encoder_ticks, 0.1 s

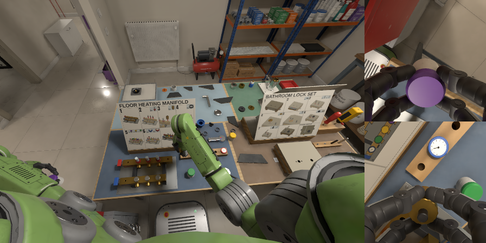R joints -26 -35 85 53 134 128 -61, 405 -37 152, 0 0 -100, -76 -65 0, 0, tips 20 -7 143, 18 8 144, -18 8 144, -18 -12 145. L joints 59 -17 82 43 127 139 -81, 301 557 203, 0 0 -100, 86 51 0, 21, tips 18 19 145, 18 -18 145, -18 -17 145, -18 18 145. Torso joints 847. Base. Head -6 54. Camera 105 -5 844, 58 -6 -81, -10 -100 0
1751,1650,3010,2647,3576,3507,1359,0,20,-7,143,18,8,144,-18,8,144,-18,-12,145,2714,1859,2978,2538,3492,3627,1130,21,18,19,145,18,-18,145,-18,-17,145,-18,18,145,847,0,0,2048,1983,2667

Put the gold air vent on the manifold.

1723,1661,3019,2634,3571,3510,1134,0,18,5,136,18,-16,130,-18,-13,131,-18,14,131,2714,1858,2984,2536,3489,3631,1126,7,16,1,137,27,7,133,-9,6,134,-9,-7,133,845,0,0,2048,1983,2667
